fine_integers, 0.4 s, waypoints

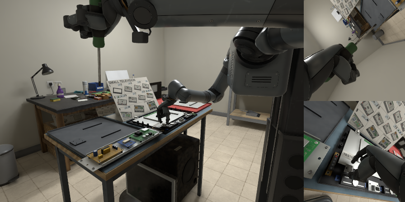R 452 -95 42, -11 3 -99, 84 -53 -11, 17, tips 17 23 123, 25 68 125, 6 43 70, -13 41 63. L 514 493 453, 88 45 -12, -44 89 13, 0, tips 23 -35 94, 25 -44 66, 6 -38 65, -13 -38 60. Base. Camera 202 795 370, 34 -92 -22, -94 -34 -1
45237,-9503,4231,-26698,-14853,1288,1657,1661,2274,12335,2545,6837,12501,560,4324,7009,-1322,4052,6252,51391,49254,45301,-2921,16910,4525,0,2289,-3525,9363,2489,-4430,6591,560,-3809,6544,-1304,-3790,5955,0,0,0

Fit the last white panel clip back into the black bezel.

45022,-9287,4707,-27333,-15196,337,1670,1652,2240,12335,2543,6909,12493,560,4378,7376,-1322,4052,6634,51363,49236,45328,-2922,16923,4522,0,2267,-3610,9368,2478,-4513,6387,560,-3738,5956,-1329,-3784,5954,1,-5,2
